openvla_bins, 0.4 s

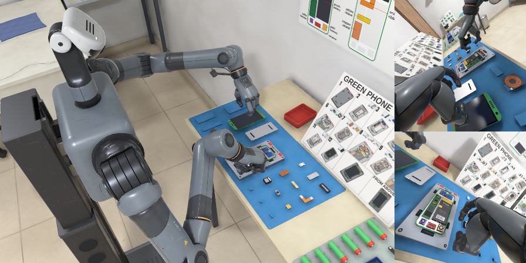R 187 133 1200, 11 71 69, 96 -25 11, 13, tips 17 26 108, 26 67 109, 6 44 75, -13 40 67. L 189 -82 1361, 11 72 69, -51 -55 66, 22, tips 17 -19 108, 26 -73 110, 6 -44 75, -13 -40 67. Base. Camera 981, -11 -72 -69

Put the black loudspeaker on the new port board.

165 148 121 127 128 128 36 128 128 128 128 128 128 128 128 128 128 128 128 128 128 128 128 128 128 60 128 128 128 128 128 128 128 128 128 128 128 128 128 128 128
